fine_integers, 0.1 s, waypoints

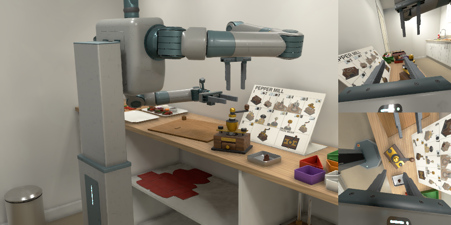R 496 -155 309, 0 0 -100, 92 -40 0, 60. L 600 -19 216, -2 -100 0, -100 2 0, 70. Base. Camera -842 -1400 607, 59 78 -22, 79 -61 -3
49632,-15510,30946,-26221,-17241,-2,5999,60010,-1909,21579,11982,-12174,11938,6993,0,0,0

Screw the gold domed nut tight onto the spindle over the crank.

49615,-15650,30956,-26213,-17235,39,5999,60004,-1745,21640,11944,-12201,12008,6993,-4,26,7
